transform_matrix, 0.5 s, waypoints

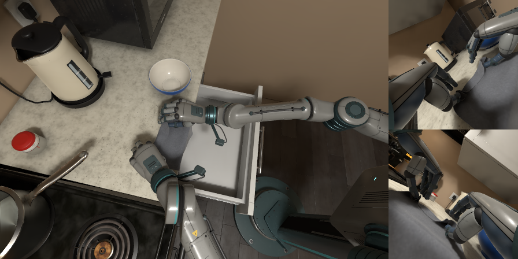R 698 321 937, 52 56 -64, 44 47 77, 27, tips 15 28 121, 21 70 123, 4 70 123, -13 70 119, -28 72 108. L 652 423 938, 45 -3 -89, -89 2 -45, 15, tips 15 -35 121, 21 -64 123, 4 -64 123, -13 -62 119, -28 -65 108. Camera 461 439 1480, 27 -29 -92, -66 -75 5
right matrix: -0.733 0.439 0.519 0.698 0.680 0.468 0.565 0.321 0.005 0.767 -0.641 0.937; gripper: 0.027; thumb: 0.015 0.028 0.121; index: 0.021 0.070 0.123; middle: 0.004 0.070 0.123; ring: -0.013 0.070 0.119; little: -0.028 0.072 0.108
left matrix: -0.030 -0.895 0.446 0.652 -0.999 0.019 -0.029 0.423 0.017 -0.446 -0.895 0.938; gripper: 0.015; thumb: 0.015 -0.035 0.121; index: 0.021 -0.064 0.123; middle: 0.004 -0.064 0.123; ring: -0.013 -0.062 0.119; little: -0.028 -0.065 0.108

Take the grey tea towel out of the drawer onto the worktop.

right matrix: -0.734 0.438 0.519 0.699 0.679 0.469 0.564 0.322 0.003 0.767 -0.642 0.936; gripper: 0.037; thumb: 0.014 0.018 0.123; ring: -0.013 0.070 0.120
left matrix: -0.030 -0.895 0.445 0.664 -0.999 0.019 -0.029 0.424 0.017 -0.446 -0.895 0.941; gripper: 0.030; thumb: 0.015 -0.025 0.122; index: 0.021 -0.070 0.123; middle: 0.004 -0.070 0.123; ring: -0.013 -0.071 0.119; little: -0.028 -0.072 0.108
